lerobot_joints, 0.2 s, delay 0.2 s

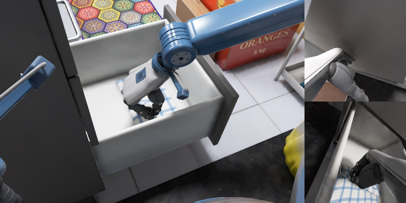R joints -21 55 -18 111 34 -47 7, 408 -423 216, -20 -16 -97, 88 40 -25, 0, tips 20 54 177, 35 69 178, 7 73 177, -14 61 79, -31 60 72. L joints 75 27 -101 133 32 -98 106, 509 -4 529, 0 0 -100, -100 0 0, 136, tips 21 16 175, 30 -149 177, 6 -149 178, -18 -150 173, -40 -147 146. Torso joints 34. Camera 236 22 911, 21 -56 -80, -93 -37 2
{"right_j1.pos": -21.0, "right_j2.pos": 54.6, "right_j3.pos": -18.4, "right_j4.pos": 111.0, "right_j5.pos": 33.6, "right_j6.pos": -47.4, "right_j7.pos": 7.2, "right_grip.pos": 0, "right_thumb_x.pos": 19.8, "right_thumb_y.pos": 54.2, "right_thumb_z.pos": 176.5, "right_index_x.pos": 34.8, "right_index_y.pos": 69.5, "right_index_z.pos": 177.9, "right_middle_x.pos": 7.3, "right_middle_y.pos": 72.8, "right_middle_z.pos": 177.2, "right_ring_x.pos": -14.2, "right_ring_y.pos": 60.8, "right_ring_z.pos": 79.4, "right_little_x.pos": -31.1, "right_little_y.pos": 59.6, "right_little_z.pos": 72.3, "left_j1.pos": 74.6, "left_j2.pos": 27.1, "left_j3.pos": -100.8, "left_j4.pos": 133.0, "left_j5.pos": 32.4, "left_j6.pos": -98.0, "left_j7.pos": 106.4, "left_grip.pos": 100, "left_thumb_x.pos": 21.5, "left_thumb_y.pos": 15.7, "left_thumb_z.pos": 175.2, "left_index_x.pos": 29.9, "left_index_y.pos": -148.6, "left_index_z.pos": 176.9, "left_middle_x.pos": 5.7, "left_middle_y.pos": -149.1, "left_middle_z.pos": 177.9, "left_ring_x.pos": -17.7, "left_ring_y.pos": -149.8, "left_ring_z.pos": 172.6, "left_little_x.pos": -39.8, "left_little_y.pos": -147.1, "left_little_z.pos": 145.8, "t1.pos": 34.4}

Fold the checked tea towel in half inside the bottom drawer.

{"right_j1.pos": -15.4, "right_j2.pos": 58.7, "right_j3.pos": -27.6, "right_j4.pos": 109.0, "right_j5.pos": 42.8, "right_j6.pos": -49.7, "right_j7.pos": -7.6, "right_grip.pos": 0, "right_thumb_x.pos": 24.6, "right_thumb_y.pos": 85.4, "right_thumb_z.pos": 164.1, "right_index_x.pos": 29.6, "right_index_y.pos": 55.7, "right_index_z.pos": 172.0, "right_middle_x.pos": 7.2, "right_middle_y.pos": 60.1, "right_middle_z.pos": 170.2, "right_ring_x.pos": -14.4, "right_ring_y.pos": 61.2, "right_ring_z.pos": 79.0, "right_little_x.pos": -30.3, "right_little_y.pos": 59.2, "right_little_z.pos": 72.0, "left_j1.pos": 74.6, "left_j2.pos": 27.1, "left_j3.pos": -100.8, "left_j4.pos": 133.0, "left_j5.pos": 32.4, "left_j6.pos": -98.0, "left_j7.pos": 106.4, "left_grip.pos": 100, "left_thumb_x.pos": 21.5, "left_thumb_y.pos": 15.7, "left_thumb_z.pos": 175.2, "left_index_x.pos": 29.9, "left_index_y.pos": -148.6, "left_index_z.pos": 176.9, "left_middle_x.pos": 5.7, "left_middle_y.pos": -149.1, "left_middle_z.pos": 177.9, "left_ring_x.pos": -17.7, "left_ring_y.pos": -149.8, "left_ring_z.pos": 172.6, "left_little_x.pos": -39.8, "left_little_y.pos": -147.1, "left_little_z.pos": 145.8, "t1.pos": 34.4}
